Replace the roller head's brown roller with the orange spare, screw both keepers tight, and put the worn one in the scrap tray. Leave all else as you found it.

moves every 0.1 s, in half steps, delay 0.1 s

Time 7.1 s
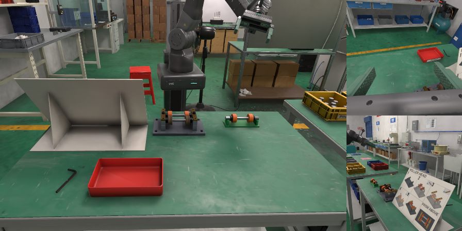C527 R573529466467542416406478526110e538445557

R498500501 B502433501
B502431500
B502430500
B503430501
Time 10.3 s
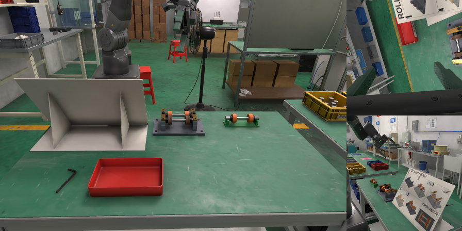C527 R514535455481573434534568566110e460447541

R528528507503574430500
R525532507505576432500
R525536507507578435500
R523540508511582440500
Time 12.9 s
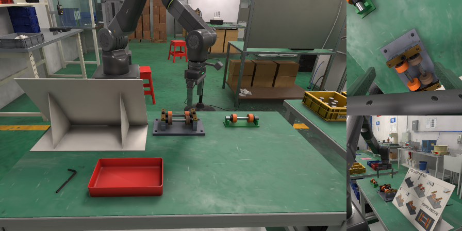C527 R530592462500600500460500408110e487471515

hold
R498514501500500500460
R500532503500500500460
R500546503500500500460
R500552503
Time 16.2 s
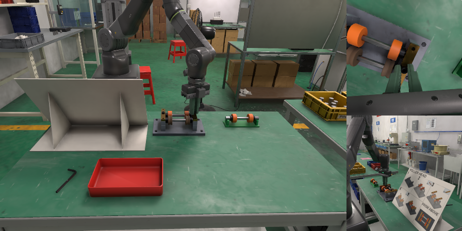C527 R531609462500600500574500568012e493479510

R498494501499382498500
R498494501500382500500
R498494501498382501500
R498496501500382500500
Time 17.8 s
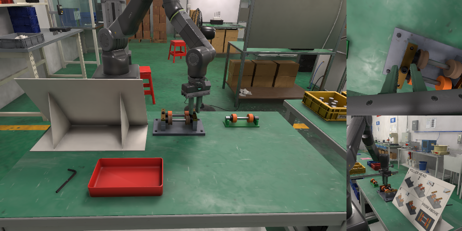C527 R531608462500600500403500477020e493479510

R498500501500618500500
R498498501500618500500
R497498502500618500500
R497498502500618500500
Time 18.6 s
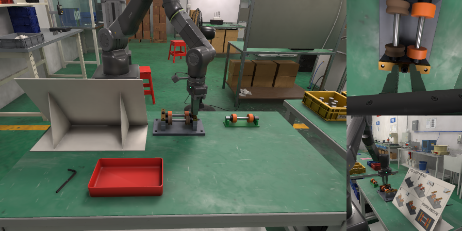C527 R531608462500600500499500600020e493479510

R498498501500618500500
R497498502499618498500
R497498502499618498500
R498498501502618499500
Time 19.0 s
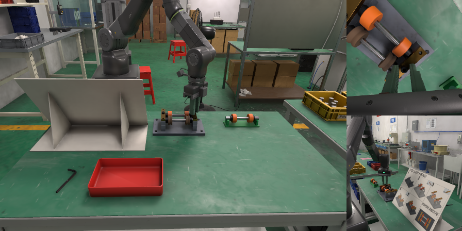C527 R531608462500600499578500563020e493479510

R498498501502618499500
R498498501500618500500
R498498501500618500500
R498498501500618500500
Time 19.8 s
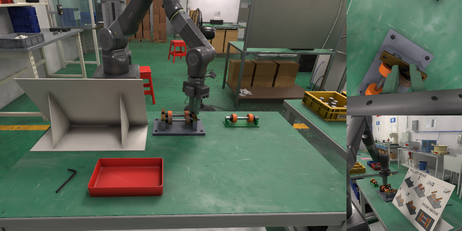C527 R531608462500600500544500410020e493479510

R498498501500618500500
R498498501500602500500
R498498501500518500500
R498498501500430500500
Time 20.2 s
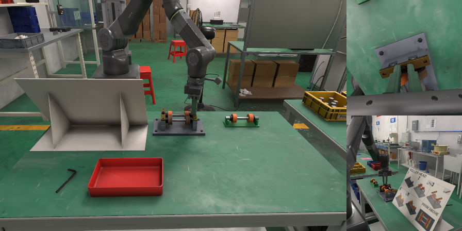C527 R531608462500600500471500404012e493479510

R498498501499390498500
R498498501499382498500
R498498501500382500500
R498498501500382500500
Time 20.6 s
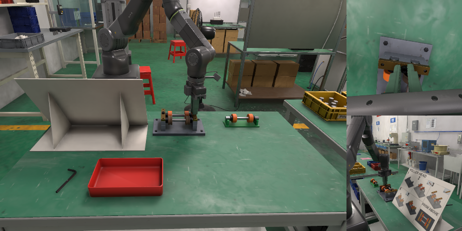C527 R531608462500600500550500413012e493479510

R498498501500382500500
R498498501500382500500
R498498501500382500500
R498498501500382500500
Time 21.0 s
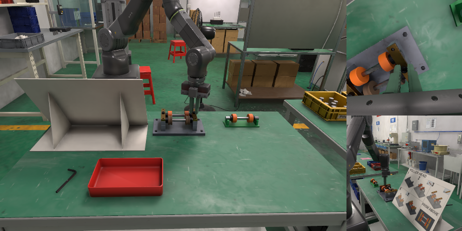C527 R531608462500600500599500485012e493479510

R498498501499382498500
R498498501499382498500
R498498501498382501500
R498498501498382501500
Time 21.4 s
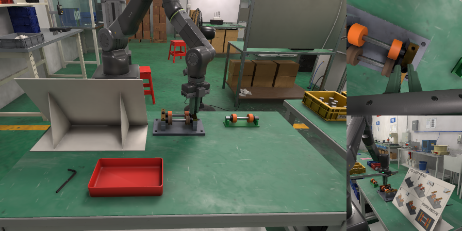C527 R531608462500600500573500568012e493479510

R498498501500382500500
R498498501500382500500
R498498501500384500500
R498498501499384498500
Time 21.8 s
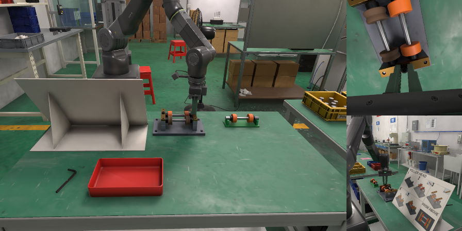C527 R531608462500600500493500600012e493479510

R498498501499382498500
R498498501500382500500
R498498501500382500500
R498498501499382498500
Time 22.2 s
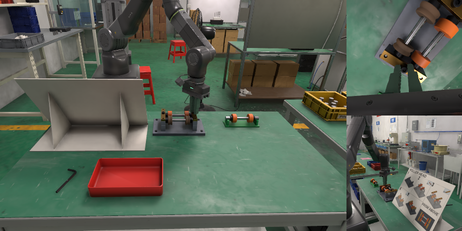C527 R531608462500600500418500557012e493479510

R498498501499382498500
R498498501499382498500
R498498501500382500500
R498498501500390500500
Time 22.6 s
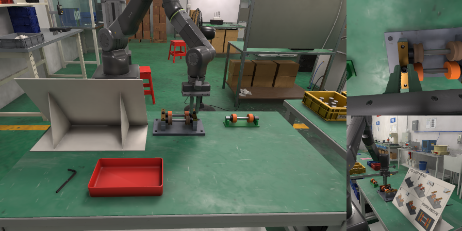C527 R531608462500600500404500471012e493479510

R498498501499432498500
R498498501499476498500
hold
hold
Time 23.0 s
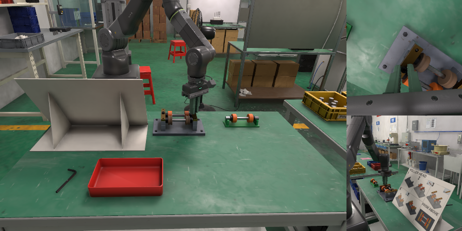C527 R531608462500600500424500434012e493479510

R498498501500550500514
R498498501500600500508
R498498501500618500500
R498498501500618500500
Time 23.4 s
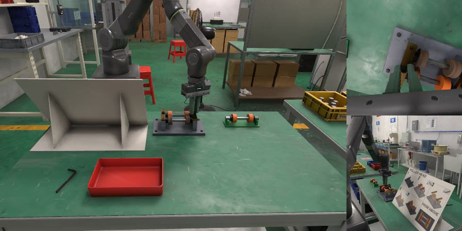C527 R531608462500600500403500477026e493479510

R498498501500618500500
R497498502500618500500
R497498502500618500500
R498498501500618500500
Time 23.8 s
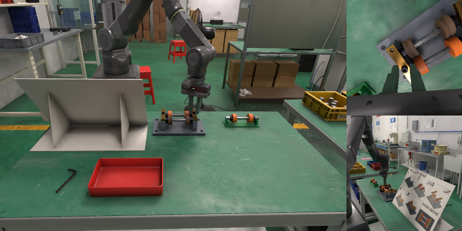C527 R531608462500600500421500562020e493479510

R498498501500618500500
R498500501500618500500
R498498501500618500500
R498498501500618500500
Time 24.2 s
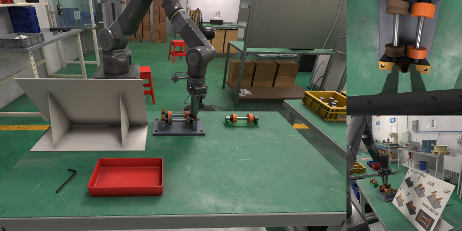C527 R531608462500600500500500600020e493479510

R497498502500616500500
R497498502500616500500
R498498501500618500500
R498498501499618498500
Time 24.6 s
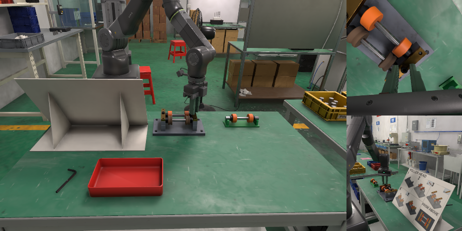C527 R531608462500600500578500563020e493479510

R498498501499618498500
R498498501502618499500
R498498501502618499500
R497498502500618500500
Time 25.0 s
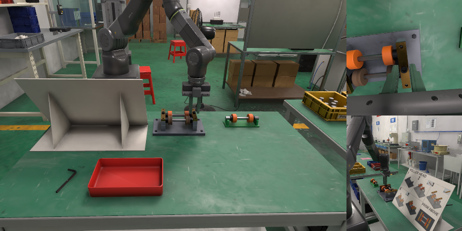C527 R531608462500600500598500479020e493479510

R497498502500618500500
R498498501500618500500
R498498501500618500500
R498498501500616500480
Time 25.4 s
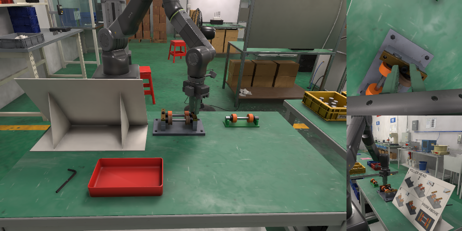C527 R531608462500600500544500410020e493479510

R498498501499616498500
R498498501499602498500
R497498502500520500500
R497498502500430500500
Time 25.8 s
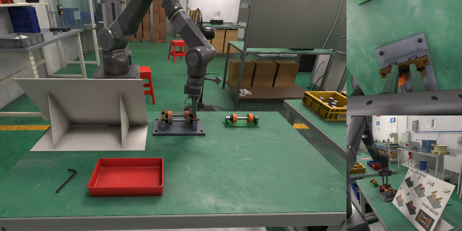C527 R531608462500600500471500404012e493479510

R498498501500390500500
R498498501498382501500
R498498501498382501500
R498498501500382500500
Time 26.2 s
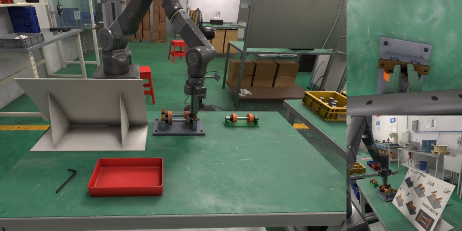C527 R531608462500600500540500408012e493479510

R498498501500382500500
R497498500500382500500
R497498500500382500500
R498498501500382500500
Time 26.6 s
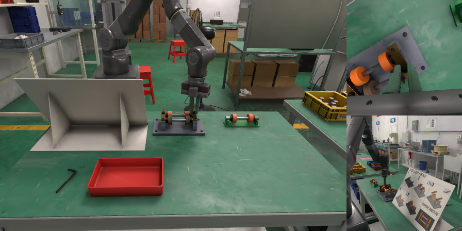C527 R531608462500600500599500485012e493479510

R498498501500382500500
R498498501500382500500
R498498501499382498500
R498498501499382498500
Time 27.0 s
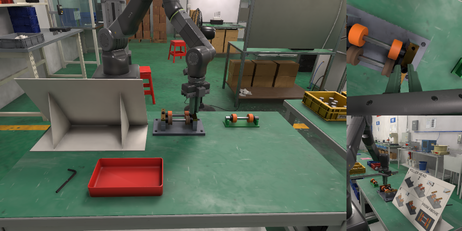C527 R531608462500600500573500568012e493479510

R498498501498382501500
R498498501498382501500
R498498501500384500500
R498498501500384500500
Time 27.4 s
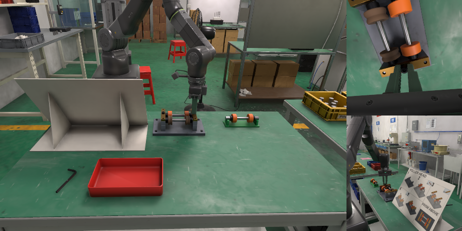C527 R531607462500600500493500600012e493479510

R498498501499382498500
R498498501499382498500
R498498501500382500500
R498498501500382500500
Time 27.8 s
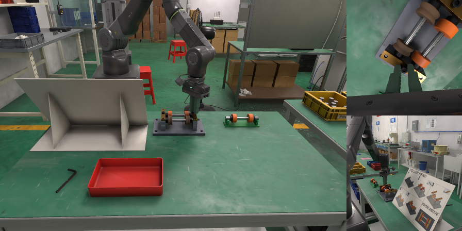C527 R531607462500600500418500557012e493479510

R498498501500382500500
R498498501500382500514
R498498501499382498508
R498498501499398498500
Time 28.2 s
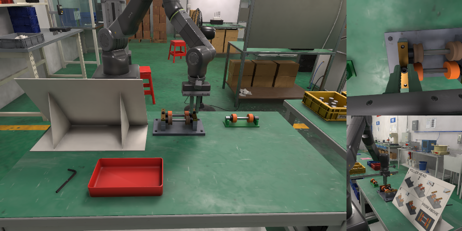C527 R531607462500600500404500471012e493479510

R498498501500482500500
R498498501500570500500
R497498502500610500500
R497498502500618500500
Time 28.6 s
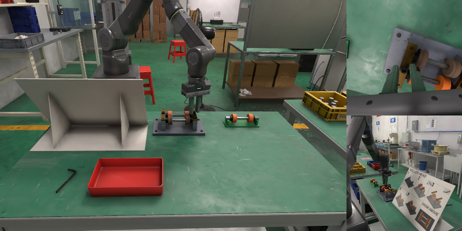C527 R531607462500600500403500477020e493479510

R498498501500618500500
R498498501500618500500
R498498501500618500500
R498498501500618500500
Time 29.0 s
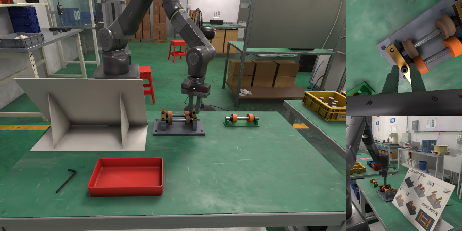C527 R531607462500600500421500562020e493479510

R498498501500618500500
R497500502500618500500
R497498502500618500500
R498498501500618500500
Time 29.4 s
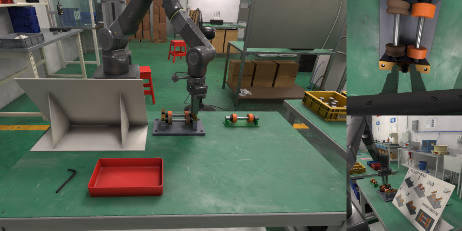C527 R531608462500600500499500600020e493479510

R498498501500618500500
R498498501500618500500
R498498501499618498500
R498498501499618498500
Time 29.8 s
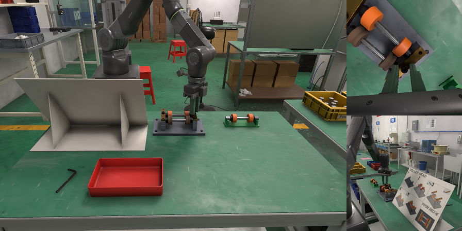C527 R531607462500600500578500563020e493479510

R497498502500618500500
R497498502502618499500
R498498501502618499500
R498498501500618500500
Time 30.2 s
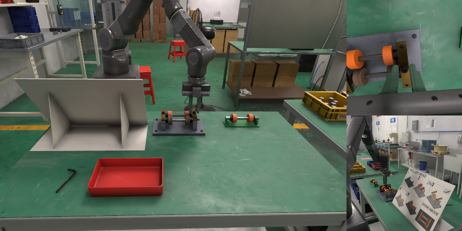C527 R531607462500600500598500478020e493479510

R498498501500616500500
R498498501500616500500
R498498501500618500500
R497498502500618500500
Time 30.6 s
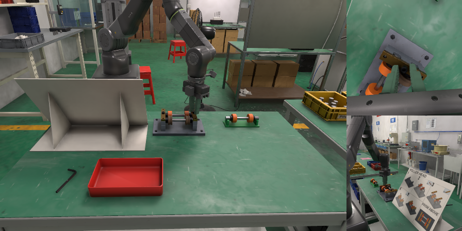C527 R531607462500600500544500410020e493479510

R497498502499618498500
R498498501499610498500
R500498503500568500500
R498498501500524500500
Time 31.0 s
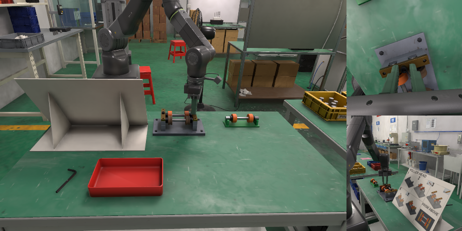C527 R531607462500600500464500407020e493479510

hold
hold
R498498501500450500480
R498498501500400500500
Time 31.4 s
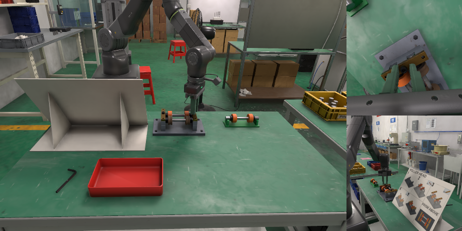C527 R531607462500600500465500406020e493479510

R498498501500382500500
R497498502500382500500
R498498501500382500500
R498498501500382500500
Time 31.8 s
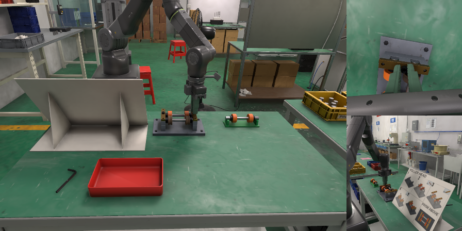C527 R531607462500600500550500413012e493479510

R498498501499382498500
R498498501499382498500
R498498501500384500500
R498498501498384501500
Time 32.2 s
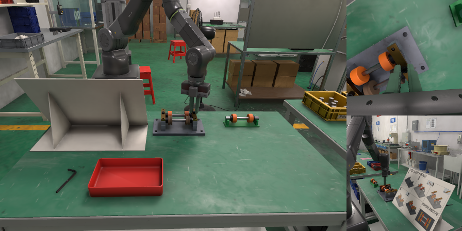C527 R531607462500600500599500485012e493479510

R498498501498382501500
R498498501500382500500
R498498501500382500500
R498498501500382500500
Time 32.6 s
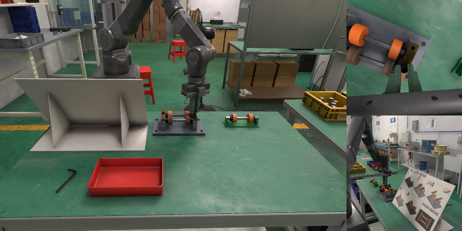C527 R531607462500600500574500568012e493479510

R498498501500382500500
R498498501499382498500
R498498501499382498500
R498498501500382500500
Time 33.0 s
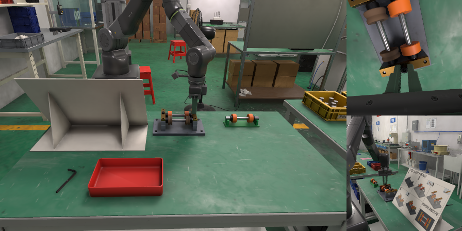C527 R531607462500600500493500600012e493478510

R498498501500382500500
R498498501499382498500
R498498501499382498500
R498498501498382501500
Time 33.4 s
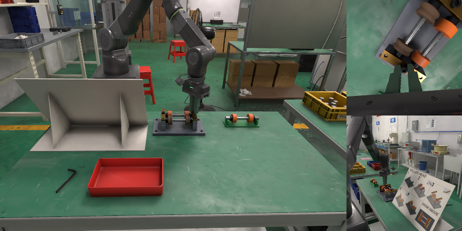C527 R531607462500600500418500557012e493478510

R498498501498382501500
R498498501499382498514
R498498501502382499508
R498498501500400500500
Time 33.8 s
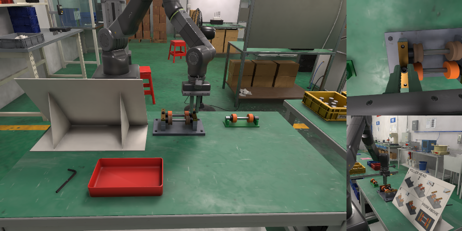C527 R531607462500600500404500471012e493479510

R498498501499482498500
R498498501499570498500
R497498502500610500500
R498498501500618500500
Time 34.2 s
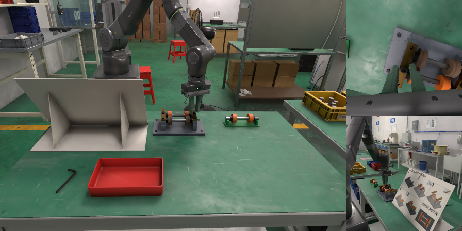C527 R531607462500600500403500477020e493478511

R498498501500618500500
R498498501500618500500
R498498501500618500500
R497498502500618500500
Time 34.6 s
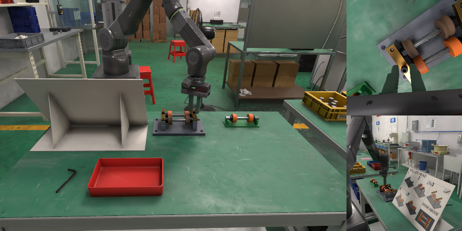C527 R531607462500600500421500562020e493478511

R497498502500618500500
R498498501500618500500
R498498501500618500500
R498500501499618498500
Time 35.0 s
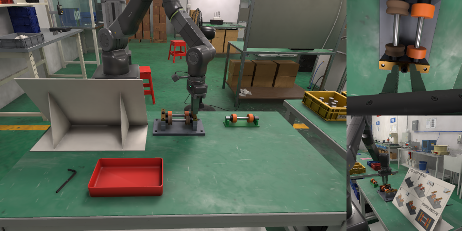C527 R531607462500600500499500600020e493478511

R498498501499618498500
R497498502502618499500
R497498502502618499500
R498498501500618500500
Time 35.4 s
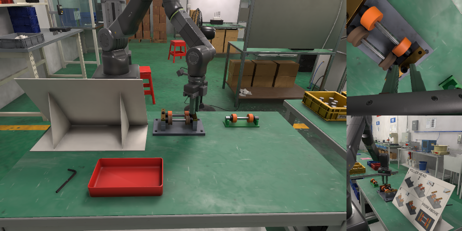C527 R531607462500600500578500563020e493478510

R498498501500618500500
R498498501500618500500
R498498501500618500500
R498498501500616500500
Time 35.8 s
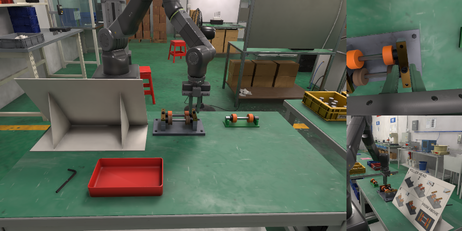C527 R531607462500600500598500478020e493479510

R498498501499616498500
R497498502499618498500
R497498502500618500500
R498498501500618500480
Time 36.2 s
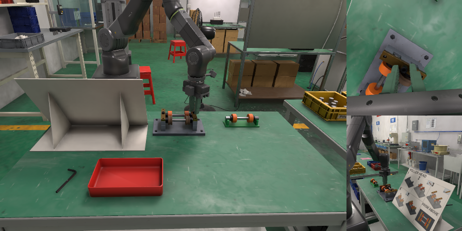C527 R531607462500600500544500410020e493478511

R498498501500618500500
R498498501499602498500
R498498501499520498500
R498498501500432500500
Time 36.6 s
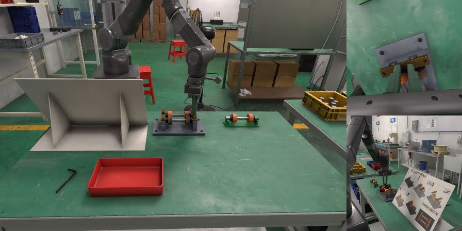C527 R531607462500600500471500404012e493478511

R498498501500392500500
R498498501500384500500
R498498501500384500500
R498498501500386500500
